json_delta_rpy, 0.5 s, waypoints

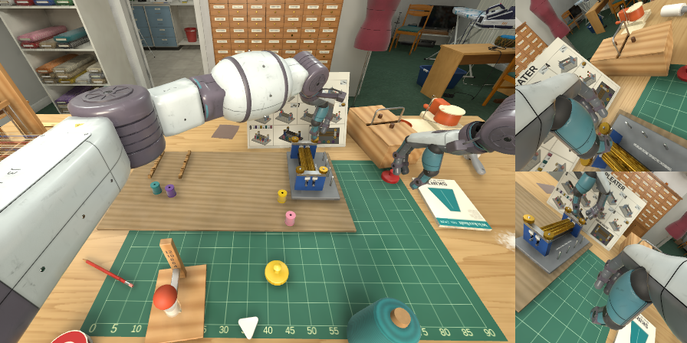R 652 -405 164, 0 0 -100, 99 16 0, 34, tips 21 30 153, 34 85 155, 9 85 154. L 889 -209 157, 0 0 -100, -83 55 0, 34, tips 22 -31 153, 34 -85 155, 9 -85 154. Base. Head 0 41. Camera 193 -1 583, 75 0 -66, 0 -100 0

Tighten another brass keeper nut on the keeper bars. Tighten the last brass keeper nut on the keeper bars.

{"right": {"position": {"x": 0.0, "y": -11.0, "z": -1.0}, "rotation": {"roll": -0.1, "pitch": 0.1, "yaw": 0.0}, "thumb": {"thumb_x": 0.2, "thumb_y": 0.1, "thumb_z": 0.0}, "index": {"index_x": 0.0, "index_y": -0.1, "index_z": -0.6}, "middle": {"middle_x": 0.2, "middle_y": -0.1, "middle_z": -0.1}}, "left": {"position": {"x": -112.2, "y": 3.7, "z": 2.0}, "rotation": {"roll": 0.2, "pitch": 0.1, "yaw": 32.9}, "thumb": {"thumb_x": 0.4, "thumb_y": -0.3, "thumb_z": -0.1}, "index": {"index_x": 0.0, "index_y": 0.1, "index_z": 0.0}, "middle": {"middle_x": -0.1, "middle_y": -0.2, "middle_z": 0.1}}, "head": {"pan": 0.0, "tilt": 0.1}}
